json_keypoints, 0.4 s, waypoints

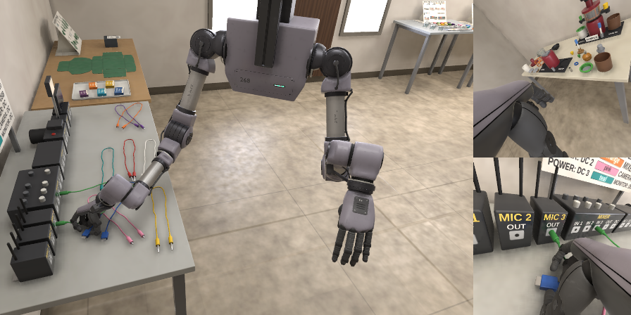R 530 -478 4, 35 1 -94, -13 -99 -6, 18, tips 15 23 108, 23 70 110, 5 44 74, -11 40 66, -27 38 59. L 522 321 262, 0 0 -100, -100 0 0, 96, tips 15 12 123, 26 -106 124, 5 -106 125, -16 -106 122, -40 -102 103. Base. Camera 1148 183 897, -80 -19 -57, -28 96 6
{"right": {"points": [488.6, -479.3, 116.3, 532.8, -459.4, 4.8, 527.6, -497.4, 2.6], "thumb": [15.2, 23.5, 108.1], "index": [23.0, 69.9, 109.5], "middle": [5.0, 43.9, 74.4], "ring": [-11.3, 39.9, 65.9], "little": [-27.1, 37.9, 59.2]}, "left": {"points": [521.9, 321.4, 382.2, 464.0, 321.4, 262.2, 580.0, 321.4, 262.2], "thumb": [15.1, 12.0, 123.1], "index": [25.9, -105.5, 124.4], "middle": [5.0, -106.3, 125.3], "ring": [-16.1, -106.3, 121.7], "little": [-39.7, -102.1, 103.1]}, "base": [0.0, 0.0, 0.000]}

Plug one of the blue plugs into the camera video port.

{"right": {"points": [488.7, -479.5, 112.3, 532.8, -459.6, 0.9, 527.6, -497.2, -1.4], "thumb": [15.3, 23.6, 108.1], "index": [23.0, 69.5, 109.4], "middle": [5.0, 43.9, 74.5], "ring": [-11.5, 40.1, 65.5], "little": [-27.3, 38.3, 59.1]}, "left": {"points": [521.6, 321.6, 381.8, 463.6, 321.6, 261.8, 579.6, 321.7, 261.7], "thumb": [15.0, 12.0, 123.1], "index": [25.9, -105.4, 124.4], "middle": [5.0, -106.2, 125.3], "little": [-39.7, -102.0, 103.2]}, "base": [-0.1, 0.1, 0.000]}
